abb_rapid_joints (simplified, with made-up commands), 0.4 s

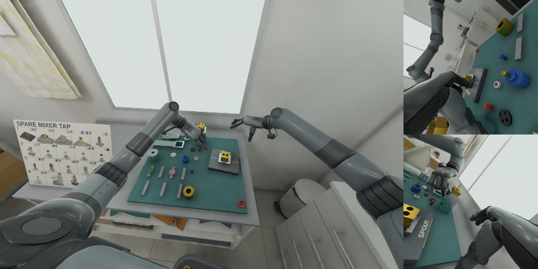R joints 61 41 -54 70 107 -44 -45, 709 -47 113, 14 30 -94, 38 86 33, 96, tips 17 -13 122, 29 106 123, 6 107 125, -18 107 121. L joints 35 35 -15 83 91 -87 -99, 611 160 78, 33 -32 -89, 46 87 -14, 64, tips 17 8 123, 28 -100 125, 6 -43 75, -13 -40 66. Torso joints 637. Base. Head 15 43. Camera 130 21 597, 71 19 -68, 26 -97 0
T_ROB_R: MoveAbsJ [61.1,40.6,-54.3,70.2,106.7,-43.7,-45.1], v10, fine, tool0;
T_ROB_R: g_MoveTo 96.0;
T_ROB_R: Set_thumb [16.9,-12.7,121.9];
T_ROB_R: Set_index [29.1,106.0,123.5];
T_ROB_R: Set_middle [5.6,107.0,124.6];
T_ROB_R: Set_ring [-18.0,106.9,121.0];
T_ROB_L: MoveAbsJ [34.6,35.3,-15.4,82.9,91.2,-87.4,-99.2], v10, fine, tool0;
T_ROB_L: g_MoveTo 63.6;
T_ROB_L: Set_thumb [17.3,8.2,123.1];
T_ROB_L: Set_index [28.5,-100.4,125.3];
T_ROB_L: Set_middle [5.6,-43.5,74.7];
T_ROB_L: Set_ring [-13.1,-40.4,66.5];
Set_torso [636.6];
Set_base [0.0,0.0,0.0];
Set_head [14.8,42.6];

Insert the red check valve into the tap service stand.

T_ROB_R: Set_thumb [16.8,-12.6,122.0];
T_ROB_R: Set_index [29.1,105.9,123.5];
T_ROB_R: Set_middle [5.6,106.9,124.6];
T_ROB_R: Set_ring [-18.0,106.8,121.1];
T_ROB_L: MoveAbsJ [34.6,34.9,-15.7,81.5,91.0,-87.2,-100.1], v30, fine, tool0;
T_ROB_L: g_MoveTo 39.5;
T_ROB_L: Set_thumb [16.8,-9.6,123.8];
T_ROB_L: Set_index [26.7,-83.1,125.0];
T_ROB_L: Set_middle [5.6,-43.4,74.6];
T_ROB_L: Set_ring [-13.2,-40.4,66.6];
